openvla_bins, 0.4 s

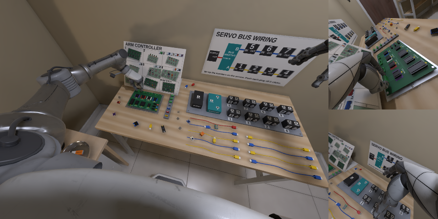R 485 -133 414, -29 53 79, 8 -81 58, 104, tips 9 -10 133, 25 112 135, 6 113 135, -11 113 131. L -181 -141 853, 4 59 80, -97 -16 17, 6, tips 16 -35 133, 17 -66 135, 7 -48 68, -11 -46 60. Base. Head 14 54. Camera 650, 0 -58 -82

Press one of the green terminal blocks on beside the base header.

128 128 128 128 128 128 255 128 128 128 128 128 128 128 128 128 128 128 128 128 131 131 128 128 128 0 128 128 128 128 128 128 128 128 128 128 128 128 128 128 128 128 128
